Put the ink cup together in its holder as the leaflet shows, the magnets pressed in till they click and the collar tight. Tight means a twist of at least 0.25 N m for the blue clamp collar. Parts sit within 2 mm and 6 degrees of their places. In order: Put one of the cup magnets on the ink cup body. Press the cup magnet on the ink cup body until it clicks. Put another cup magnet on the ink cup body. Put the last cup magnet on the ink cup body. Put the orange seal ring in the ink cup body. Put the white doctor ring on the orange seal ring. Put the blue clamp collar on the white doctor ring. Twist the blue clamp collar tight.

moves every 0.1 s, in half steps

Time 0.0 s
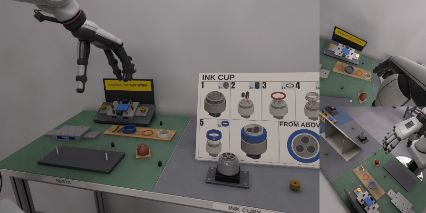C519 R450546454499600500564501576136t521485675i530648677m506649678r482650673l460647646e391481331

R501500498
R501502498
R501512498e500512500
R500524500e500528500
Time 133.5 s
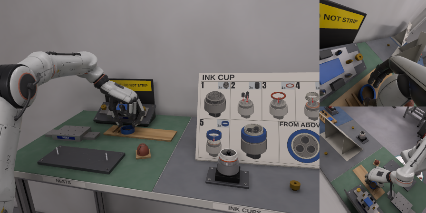C519 R458604507500600500600500503038t522536676i533596677m509596677r486558588l470557580e408533399

Rt500497501i500503501m500501501r500499505l500499505
Rt500505500i500499500m500498500r500499503l500499503
Rt500499501i500502501m500502501r500499504l500499503
R501496496t500498500i500502500r500500502
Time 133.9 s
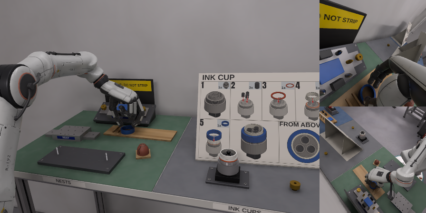C519 R458604507500600500600500503037t522538676i533596678m509595678r486557593l469555584e408533399

R499492494504500498500t500491501i501507501m500508501
R498488490510500498500t500486500i501513500m500514500
R494480488515500494500t500485500i500515500m500516500
R494474485520502491500t500489500i500511500
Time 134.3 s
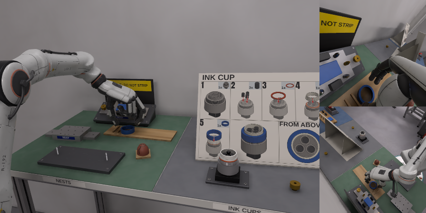C519 R458601506503600508600497503069t521522676i534612678m509612678r486557594l469555584e407530394

R494468482524502489500m500505500
R494468479526502490500
R494470479525502492500
R495476483519502492500
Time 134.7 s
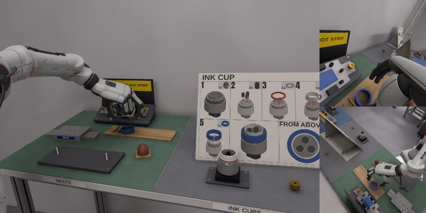C519 R457594503511596527599489500075t522518676i534614678m509615678r486557594l469555584e404524381

R496484489512502494500
R498490493508502496500
hold
R501496496
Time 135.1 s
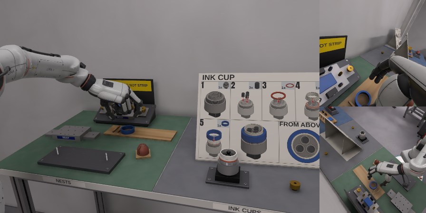C519 R456593503513594532599486499075t522518676i534614678m509615678r486557594l469555584e403523377

hold
hold
R503502500497500500500
R503508503493498502500
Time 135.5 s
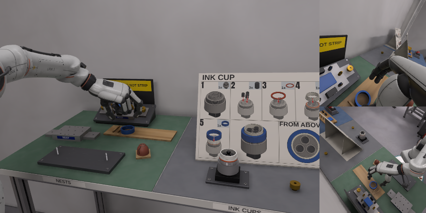C519 R457593503513595530599487499075t522518676i534614678m509615678r486557594l469555584e403523377

R503516505488498506500
R505520509482498509500
R506528512477498510500
R507530513474498510500
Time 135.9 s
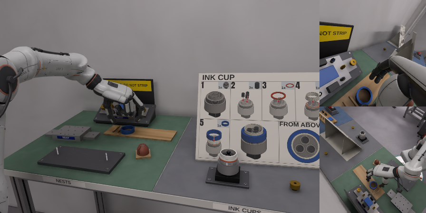C519 R457598504507598518600492502075t522518676i534614678m509615678r486557594l469555584e405526386

R507530513476498511500
R506526512480500509500
R503518505485500506500
R502508501492500504500
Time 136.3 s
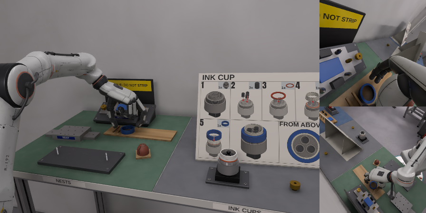C519 R458604507500600501600500503075t522518676i534614678m509615678r486557594l469555584e408532397

R503502500
hold
R500498497500500500500
hold
